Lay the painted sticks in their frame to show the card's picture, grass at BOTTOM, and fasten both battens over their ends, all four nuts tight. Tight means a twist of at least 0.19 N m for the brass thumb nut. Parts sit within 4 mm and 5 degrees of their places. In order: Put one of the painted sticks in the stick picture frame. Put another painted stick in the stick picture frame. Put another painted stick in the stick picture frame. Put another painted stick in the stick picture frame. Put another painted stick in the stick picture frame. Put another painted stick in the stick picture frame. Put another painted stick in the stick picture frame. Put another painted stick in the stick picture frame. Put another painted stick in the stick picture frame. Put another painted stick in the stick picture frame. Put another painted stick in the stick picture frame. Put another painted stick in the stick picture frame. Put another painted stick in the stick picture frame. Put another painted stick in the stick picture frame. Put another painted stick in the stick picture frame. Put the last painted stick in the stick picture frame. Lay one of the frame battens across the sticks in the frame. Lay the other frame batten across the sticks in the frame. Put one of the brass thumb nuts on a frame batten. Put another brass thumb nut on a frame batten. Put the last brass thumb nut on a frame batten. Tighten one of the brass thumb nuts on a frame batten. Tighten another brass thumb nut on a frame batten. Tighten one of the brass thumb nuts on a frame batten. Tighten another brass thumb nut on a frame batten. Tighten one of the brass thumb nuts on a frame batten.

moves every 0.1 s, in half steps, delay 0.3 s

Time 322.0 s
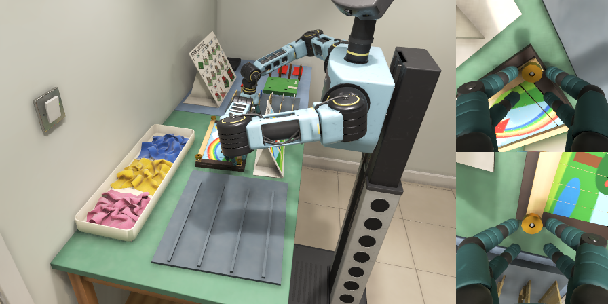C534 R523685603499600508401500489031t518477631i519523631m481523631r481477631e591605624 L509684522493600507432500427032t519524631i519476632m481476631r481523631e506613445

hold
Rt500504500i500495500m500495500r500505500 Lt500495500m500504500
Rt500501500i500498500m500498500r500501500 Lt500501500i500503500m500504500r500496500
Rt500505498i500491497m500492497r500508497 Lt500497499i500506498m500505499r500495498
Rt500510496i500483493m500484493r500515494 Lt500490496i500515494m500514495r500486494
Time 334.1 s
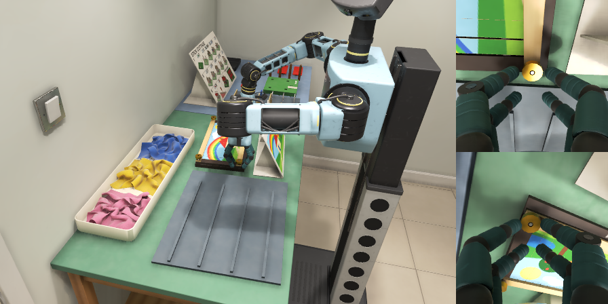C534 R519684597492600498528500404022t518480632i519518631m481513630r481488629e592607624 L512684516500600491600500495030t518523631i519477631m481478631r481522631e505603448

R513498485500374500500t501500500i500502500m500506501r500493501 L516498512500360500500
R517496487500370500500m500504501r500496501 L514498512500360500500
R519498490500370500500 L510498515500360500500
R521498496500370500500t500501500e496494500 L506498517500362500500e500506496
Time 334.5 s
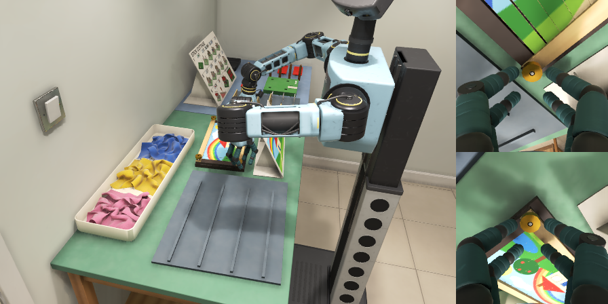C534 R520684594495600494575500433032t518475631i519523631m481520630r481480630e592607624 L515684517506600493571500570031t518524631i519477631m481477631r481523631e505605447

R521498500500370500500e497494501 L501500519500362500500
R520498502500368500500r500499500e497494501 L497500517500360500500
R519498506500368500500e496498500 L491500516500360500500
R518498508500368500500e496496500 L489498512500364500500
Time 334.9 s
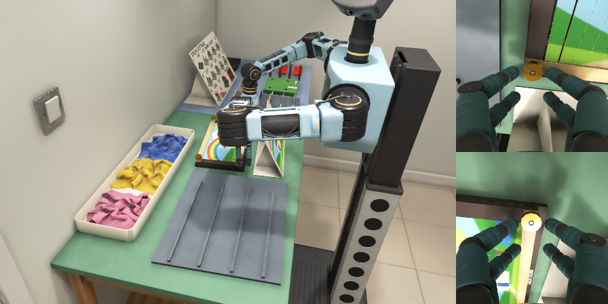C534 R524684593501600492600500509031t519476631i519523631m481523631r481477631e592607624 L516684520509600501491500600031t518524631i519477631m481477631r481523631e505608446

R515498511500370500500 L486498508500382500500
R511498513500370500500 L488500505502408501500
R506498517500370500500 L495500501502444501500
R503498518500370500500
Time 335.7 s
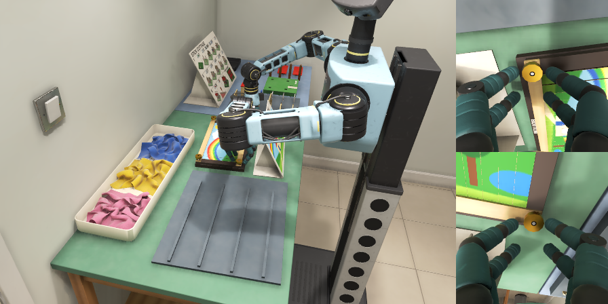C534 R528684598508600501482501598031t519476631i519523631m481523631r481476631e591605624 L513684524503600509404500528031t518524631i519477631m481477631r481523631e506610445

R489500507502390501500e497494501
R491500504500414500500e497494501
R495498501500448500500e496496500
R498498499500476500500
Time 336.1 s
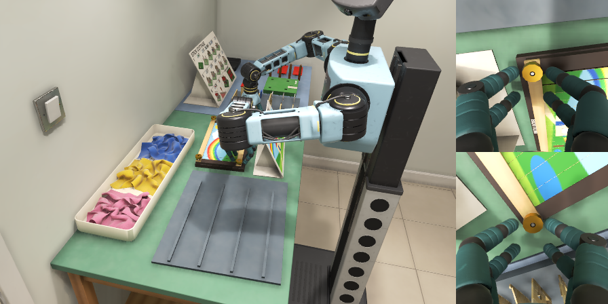C534 R527684601505600506422500563031t519476631i519523631m481523631r481476631e591606624 L513684524503600509404500528031t518524631i519477631m481477631r481523631e506610445

hold
hold
hold
R499500497 L501500498
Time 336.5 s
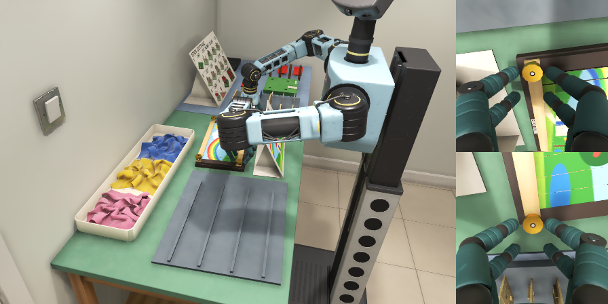C534 R525684602502600507404500527031t519476631i519523631m481523631r481476631e591605624 L513684524503600509404500528031t518524631i519477631m481477631r481523631e506610445

Rt500506500i500495500m500495500r500505500 Lt500496501i500506500m500504501r500495500
R499498497
Ri500495500 L501500498t500496500m500505500r500495500
Rm500499500r500501500 Li500502499m500502499
R501498498t500505498i500493497m500494498r500506498 Lt500495498i500508497m500508497r500493497
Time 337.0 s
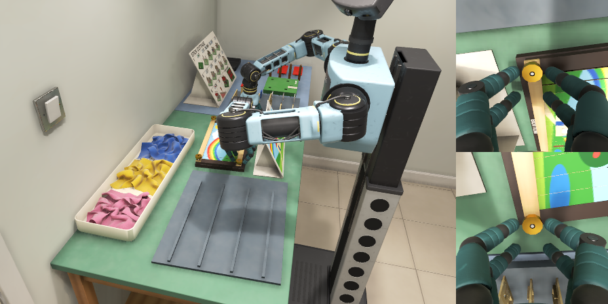C534 R525684602502600507404500527027t519479631i519522631m481522631r481478631e591605624 L513684524503600509404500528027t518522631i519479631m481478631r481522631e506610445

Rt500508497i500487495m500489496r500512496 Lt500492497i500514495m500513495r500488495
R501498498500504500500t500509497i500486495m500487496r500513496 L501500498500502500500t500489496i500518493m500517494r500484493
R504498498500522500500 L502498497500520500500i500518493m500513495r500487495
R507498495500544500500i500488496m500496499r500503499 L506498494500542500500t500490497i500518493
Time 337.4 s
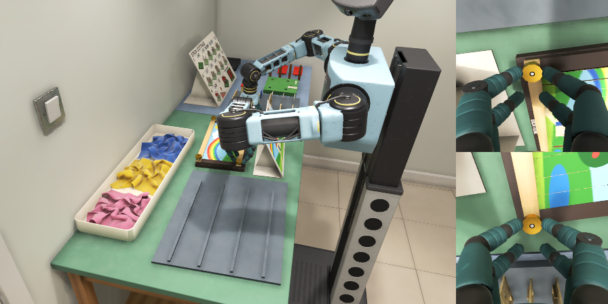C534 R525684602502600507404500527020t519482631i519518631m481517630r481483630e591605624 L513684524503600509404500528020t518519631i519482631m481484630r481516630e506610446

R511498493500572500500t500506498i500491497m500501501r500498501 L509498492500570500500t500491497i500516494m500503499r500496499
R515500490500592500500t500505499i500493499m500505502r500496502 L512498491500590500500t500492498i500514495m500501500r500498500
R514498487500606500500t500503499i500495499m500506502r500494502 L511498488500600500500t500493498i500513495m500500501r500499500
R513498485500606500500i500496499m500506502r500494502 L511498485500602500500t500494499i500511497m500499501r500501501
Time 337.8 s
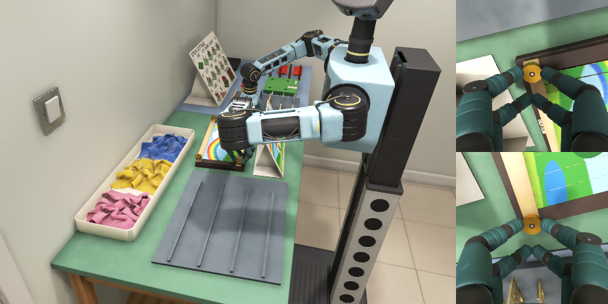C534 R525684602504600507410500543018t519483631i519517631m481507627r481492627e591605624 L514684523504600508410500544018t518517630i519483631m481494627r481506627e506610446

R509498484500594500500t500501500i500496499m500505502r500495502 L508498486500588500500t500495499i500510497m500498501r500502501
R508500486500574500500i500497499m500504501r500496501 L507498488500570500500t500496499i500508498m500497501r500504502
R505500491500544500500i500496499 L504500493500542500500t500497499i500506498m500495501r500505501
L503500495t500498500i500505499m500494502r500505502
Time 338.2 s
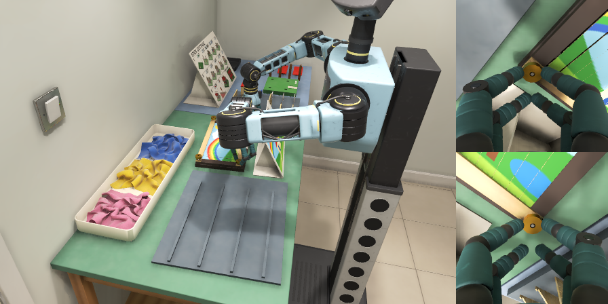C534 R528684600507600503454500589020t518483631i519519631m481513629r481487629e591606624 L515684522508600504452500588019t519518631i519483631m481492628r481507628e506609446

Lt500499500i500504499r500505502
Rt500503499i500493498m500498499r500502499 Lr500503501
Rt500504499i500492498m500497499r500503499 Lt500498499
R502498497500504500500 L501500498502504501500m500499500
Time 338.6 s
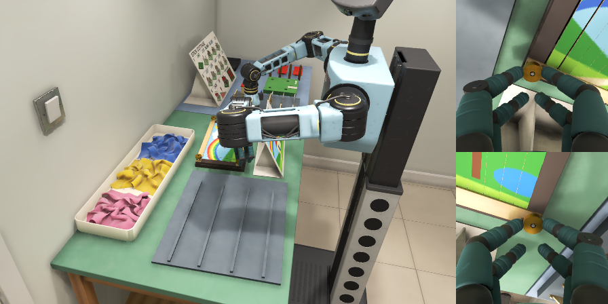C534 R528684598507600501478500598021t518482631i519520632m481516630r481484630e591606624 L516684521509600502475500597020t519518631i519483631m481488629r481512629e506608446

R502498492500526500500i500491497r500503499 L501498494502528501500r500501500
R502498489500552500500r500501500e496498500 L503498490500554500500t500497499i500505498m500501499r500499499
R501500487500570500500i500492498e496498500 L503498488500570500500t500495499i500508497m500503499r500496499
R501498487500572500500t500503499i500493498m500501500r500499500e496496500 L503500488500572500500t500494498i500510496m500505498r500495498
R504498489501550498500t500502499r500498500 L501500491500550500500i500511496m500505498r500495498
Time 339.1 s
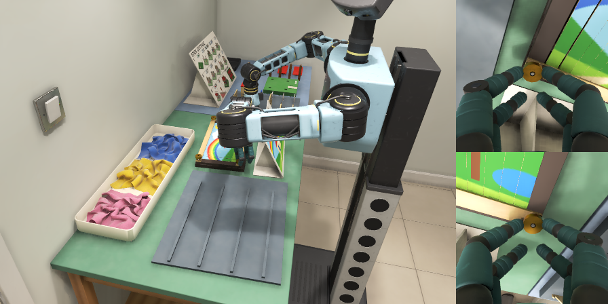C534 R528684598507600501484500599021t518483631i519520632m481513629r481486629e591606624 L516684521509600502480500598020t519519631i519483631m481486630r481514630e506608446

Rt500501500i500496499 Lr500497499
R502500497500506500500i500499500r500500501 Lt499496499i501509497m500501500r500499500
Rt500499500i500501500r500500501
Rt500497500i500504500m500503500r500498500 Li501509497m500499501r500501501
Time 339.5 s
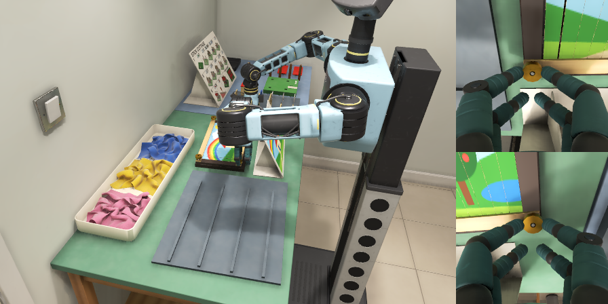C534 R528684596507600498524500597020t518483631i519519631m481514629r481486629e591606624 L516684519509600498520500598019t519518631i519483631m481489629r481510628e505607447

R501498498t500494500i500506500m500505500r500495500 Li501508498m500498501r500502501
Rt500494500m500507501r500493500 Lt500497499i501507498
Ri500501500m500507501r500494501 Li501507498m500498501r500502501
Rr500495501 Li501506498m500498501r500502501
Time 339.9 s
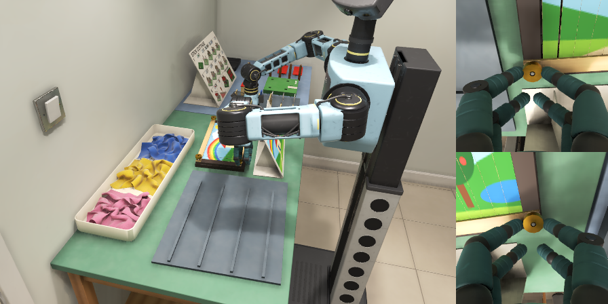C534 R528685596507600498527500596024t518481631i519522632m481515629r481485630e591606624 L516684519509600498523500597019t519518631i519483631m481490629r481510629e505607447

R502498497500504500500 Li501506498
R499498495501524498500m500502501 Lt499498499i501506498m500498500r500502500
R498496492499546497500 Li501506498
R494496490498568496500 Li501506498
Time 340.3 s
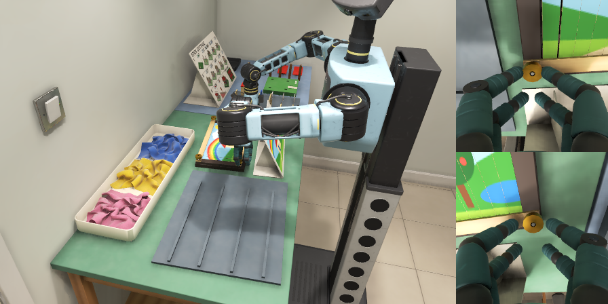C534 R528684596507600498527500596032t518476631i519524632m481522630r481478631e591606624 L516684519509600498523500597020t519518631i519482631m481488630r481512630e505607447

R494498490496580495500r500499500 Lt500496499i501509497m500502499r500498499
R493500492496578495500 Lt500493499i501512496m500506498r500494498
R493498492496568495500 Lt500492498i501514495m500508497r500492497
R496500495498544496500 Li501514495
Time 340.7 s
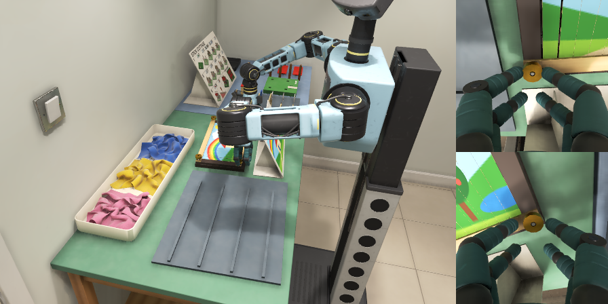C534 R527684595508600494555500584032t518476631i519524632m481523631r481477631e591606624 L516684519509600498523500597020t518519630i519482631m481487629r481513630e505607447

R499502497 Lt500494498i501512495m500502499r500498499
R501502498500506500500 Lt500496499i501509497m500497501r500503501
Lt500497499i501507498m500495502r500505502
Lt500498499i501506498m500494502r500506502
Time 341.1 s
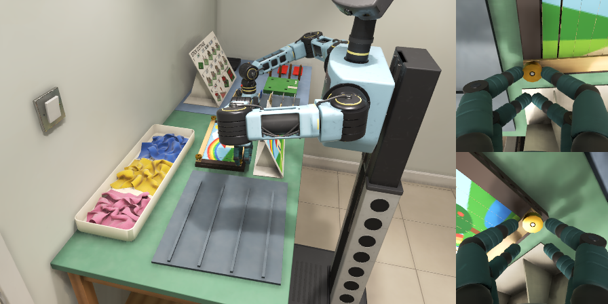C534 R526684594508599489582500557032t518476631i519524632m481523631r481477631e590606624 L516684519509600498523500597019t519518631i519483631m481493627r481507627e505607447

Li501505499m500495502
Li501506498m500497501
Lt500495499i501510497m500503499r500497499
R501500498 Lt500490497i501517493m500511496r500490496
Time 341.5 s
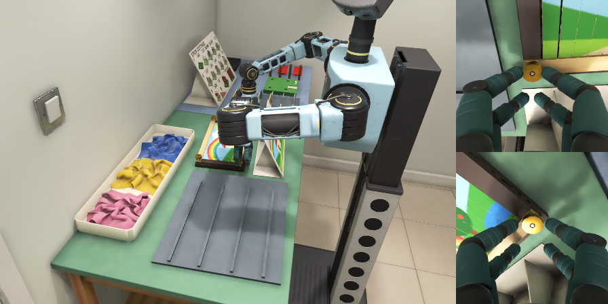C534 R526685594507599489583500556032t518476631i519524632m481523631r481477631e590607624 L516684519509600498523500597020t519518631i519482631m481488629r481511629e505607447

R500500500t500506500i500494499m500494500r500505500 Lt500485494i501525488m500518491r500482491
Rt500511500m500489500r500511500 Li501524489m500515493r500485493
Ri500494500m500493500 Lt499486495i501523490m500510496r500490496
Rt500505500i500495500m500495500r500505500 Lt499488496i501522491m500508497r500492497
Ri500498500 Li501521491m500507497r500493497
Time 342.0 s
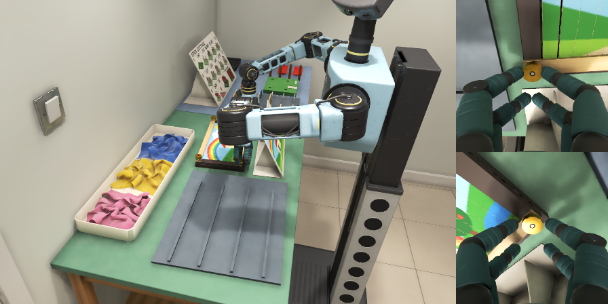C534 R526685594507599489583500556030t518477631i519523632m481523631r481477631e590607624 L516684519509600498523500597018t519517630i519483631m481494627r481506627e505607447

Rt500511495i500485494m500486494r500512495 Lt500489496i501520492m500506497r500494497
Rt500519491i500473487m500475487r500523488 Lt500490497i501518493m500505498r500495498
Rt500521490i500471485m500474486r500525486 Li501517493m500504498r500496498
R504498498500502500500t500519491i500473487m500484491r500516491 Lt500491497i501517493
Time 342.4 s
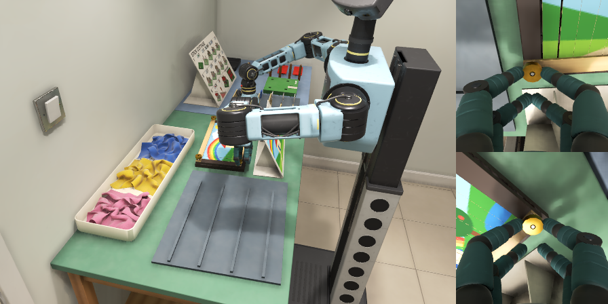C534 R525685594507599489583500556021t518483632i519520632m481515631r481486631e590607624 L516684519509600498523500597018t518517630i519483631m481494627r481506627e505607447

R502498497500518500500i500474488m500486492r500514492 Li501516494m500503499r500497499
R499498495500534500500t500518492i500475488 Li502516495
R497498494500546500500 Lt500492498i502515495m500502499r500498499
R496498495500552500500 Li502515495
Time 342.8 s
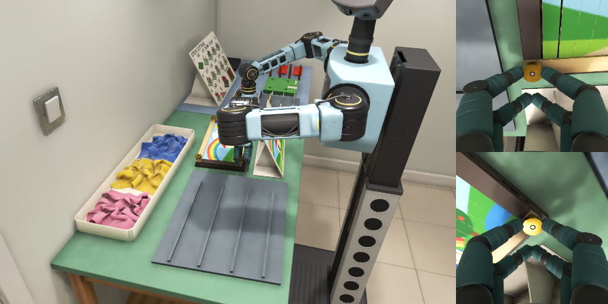C534 R525685594507599488584501555018t519484631i519518631m481505627r481494627e591607624 L516684519509600498523500597018t519518630i519483631m481494628r481506627e505607447

R496498495500554500500 Li502515494m500502499r500498499
R496498495500554500500 Lt499493498i502514495m500501500r500499500
R495498497500554500500 Li502513495
R495498497500550500500 Lt499494498i502512495m500499500r500501500
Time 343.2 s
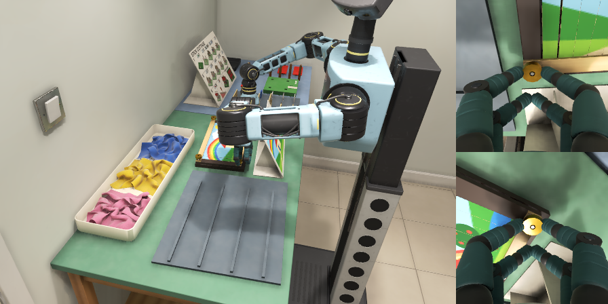C534 R524685593503599487595501530017t519485631i519518631m481505627r481494627e591607624 L516684519509600497523500597019t519517631i519483631m481493628r481507628e505607447

R498498496500536500500t500518492i500474488m500485492r500515492 Li502512496
Lt500495499i502511496m500499500r500501500
Li502511496
Lt500494498i502512496r500499500
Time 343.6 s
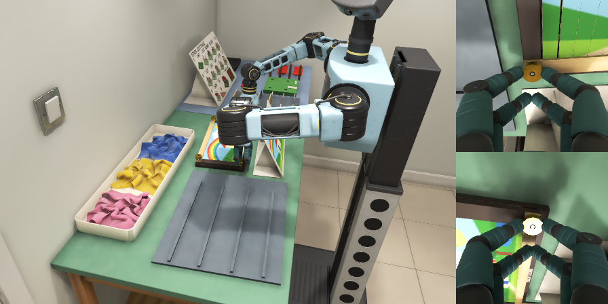C534 R523685593499599486600501499017t518485631i519518631m481505627r481494627e593607624 L516684519509600498523500597019t518518631i519483631m481492628r481507628e505607447

Li502512496m500501500
R502498497500504500500 Li502512496
R499498497500522500500 Li502512496m500500499r500501500
R497498498500540500500 Li502512496r500501500
R494498499500554500500 Li502512496r500500499
R494498499500556500500 Lt500493498i502513495m500501500r500498499
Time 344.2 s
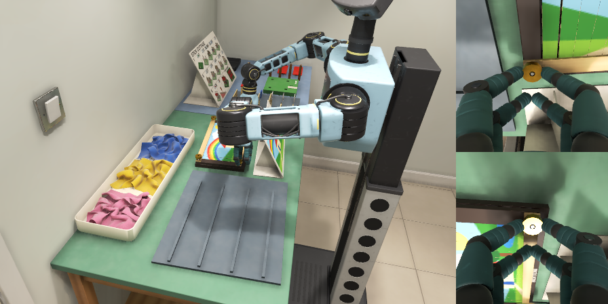C534 R522685593499599486600500494017t518485631i519518631m481505627r481494627e593607624 L516684519509600498523500597019t518518631i519483631m481492628r481507628e505607447

R496496500500540500500e497494501 Lt500492498i502515495m500503500r500497499
Lt500491497i502516494m500504499r500496499
Li502516494
Lt500492497i502515494m500502499r500498499
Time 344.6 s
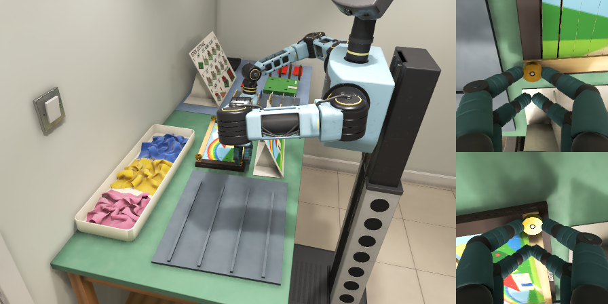C534 R521685594495599487594500466017t517484631i519518631m481505627r481494627e593607624 L516684519509600498523500597019t518518631i519483631m481492627r481508628e505607447

Lt500493498i502514495m500501500r500499500
Lt500494498i502513495m500500499
R502498497 Li502513495m500499500r500501500
R501498498502512501500 Li502512496
R498498499502532501500 Li502512496
R497498501500550500500 Li502513495m500501499r500499499
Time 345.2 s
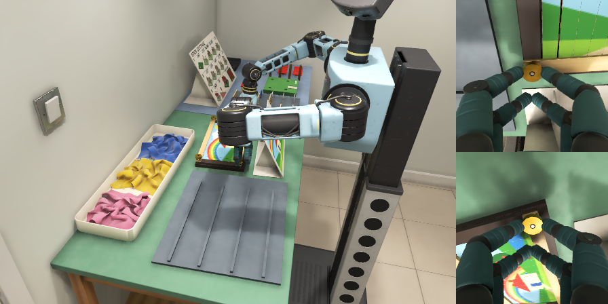C534 R521685594494599487591500459017t517484631i519518631m481505627r481494627e593606624 L516684519509600498523500597019t519518631i519483631m481493628r481507628e505607447

R496498502500558500500 Lt500493498i502514495m500502499r500498499
R497498505501548498500 Li502515494m500503499r500497499
R501498505501530498500t501516493i499475488m500486492r500514492 L504498498t500491497i502515494m500504499r500496499
Lt500490497i502515494
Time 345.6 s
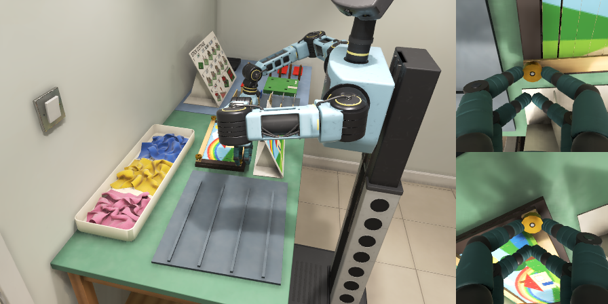C534 R520685594492599489581500442016t517485631i519517631m481505627r481494627e594606625 L516684519509600498523500597019t519518631i519483631m481492627r481507628e505607447

Ri499475488m500487493 Li502515494
Lt499491497i502515494m500502499r500498499
Ri499475488r500513493 Li502514495
Rt501508497i499487495m500493497r500507497 Lt499492498i502513496m500501500r500499500
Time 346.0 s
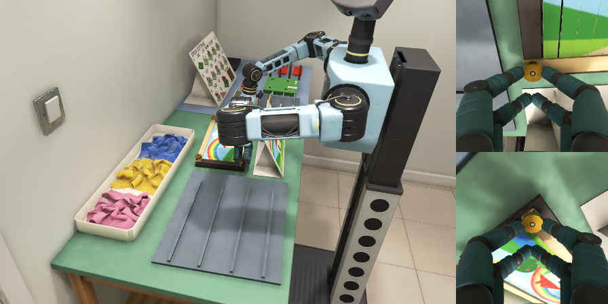C534 R519685595491599491571500429017t516485631i519518631m481505627r481494627e594606624 L516684519509600498523500597019t519518631i519483631m481493628r481506628e505607447

Rt500499500i500499500m500499500r500501500 Lt500493498i502513496
Rt500498500i500502500m500502500r500498500 Li502513496
Rt500496500i500504500m500504500r500496500 Li502512496m500500499r500500499
Rt501493500i500508500m500511501r500490501 Li502511496m500499500
Rt502492500i500508500m500513502r500488502 Lt500494498i502511496r500501500
Rt502495500i500503500m500513502r500488502 Li502511496
Rt502499500i500499500m500509502r500492502 Lt500493498i502512495m500501500
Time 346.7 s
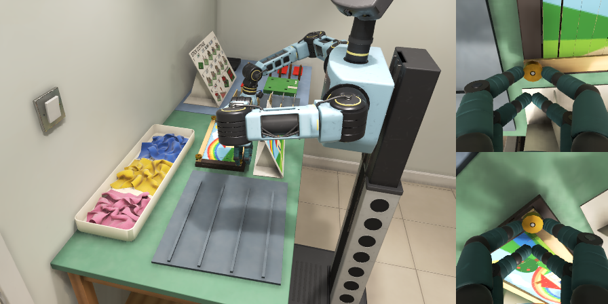C534 R520685595491599491570500429022t516482631i519520631m481507628r481492628e594606625 L516684519509600498523500597019t519518631i519483631m481493628r481507628e505607447

R503496495503486499500r500495501 Li502513495r500499500
R504492493506460497500m500503501r500497501 Li502513495
R508492491506434497500 Lt499493498i502512496
R509494492504414498500 Li502512496
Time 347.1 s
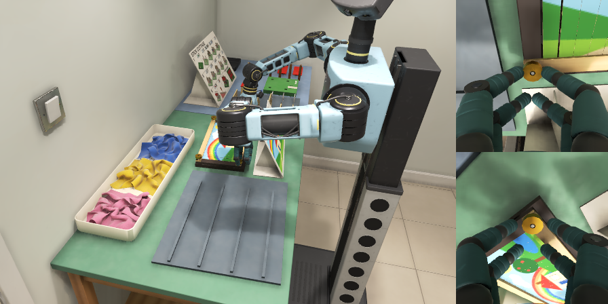C534 R520685595491599491570500428034t518475631i519526631m481520630r481480630e594606625 L516684519509600498523500597019t519518631i519483631m481492628r481508628e505607447

R514498492498404499500 Li502512496
R516498496496398500500 Li502512496
R517498498495402501500 Lt500494498i502512496
R514498499495412501500 Li502511496m500499500
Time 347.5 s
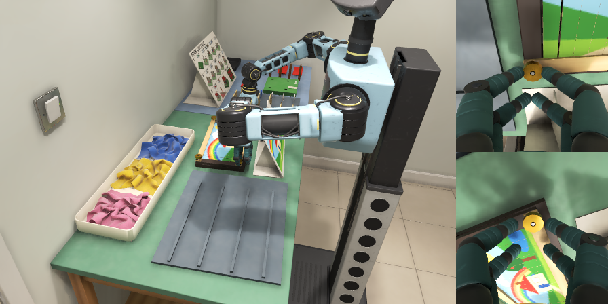C534 R521684594495600492590500457031t519476631i519524631m481523631r481477631e592606624 L516684519509600498523500597019t519518631i519483631m481492628r481507628e505607447

R512500500497436501500e489496498 Li502511496r500501500
R506502497498464499500 Li502511496
R502502497 Li502512495m500501500r500499500
Lt500493498i502513495
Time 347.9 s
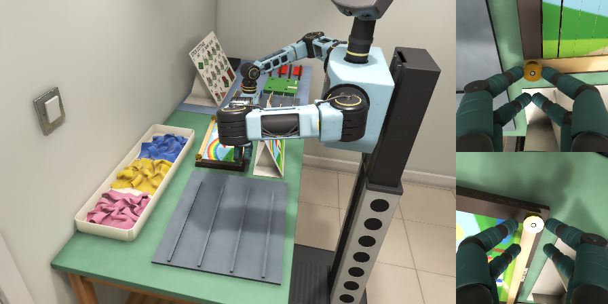C534 R524684593502599487599500516031t519476631i519524631m481523631r481477631e592607624 L516684519509600498523500597019t519518631i519483631m481492628r481507628e505607447

Lt500492498i502513495m500502499r500498499
Li502513495
Lt499493498i503513495
Li503512496
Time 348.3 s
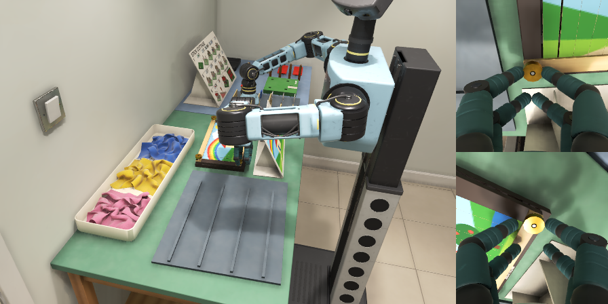C534 R524685593504599487595500532031t519476631i519524631m481523631r481477631e591606624 L516684519509600498523500597019t519518631i519483631m481492628r481507628e505607447

R503498499 Li503511496m500499500r500501500
R506500501 Lt500494498i503511496
Rt500511500i500489500m500490500r500510500 Li503511496
Rt500506499i500491498m500492498r500509498 Lt500493498i503512495m500501500
Rt500503500i500496500m500497500r500504500 Li503513495m500502500r500498500
R503498499t500499500m500496500r500504500 Lt500492497i503514494m500503499
Li503514495
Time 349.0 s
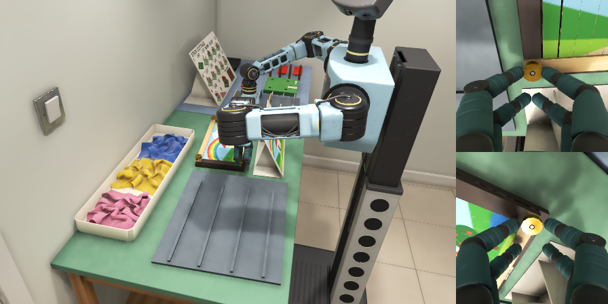C534 R525685594504599487595500532023t519481631i519520631m481520631r481480631e592606624 L516684519509600498523500597019t519518631i519483631m481492628r481508628e505607447

Rr500504501 Li503513495m500501499
Rt500505499i500493498m500496499r500505499 Lt499493498i503513495m500501500
Rt500514495i500479492m500483492r500518492 Li503513495
R501498498502508501500t500523489i500467482m500471483r500529482 Li503513495
R498498496502524501500t500525488i500465479m500471481r500529480 Li503513495r500499499
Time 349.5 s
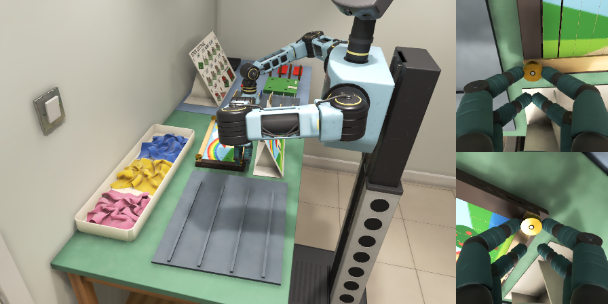C534 R525685594504599487595500532023t519480631i519519631m481514631r481486631e592606624 L516684519509600498523500597019t519518631i519483631m481493628r481507628e505607447

R498498496500536500500i500465479m500476484r500524483 Li503513495
R496498495500542500500m500476485r500523484 Lt500493498i503512495
R497498494500544500500 Li503512496
R495496493500544500500r500523485 Li503513496
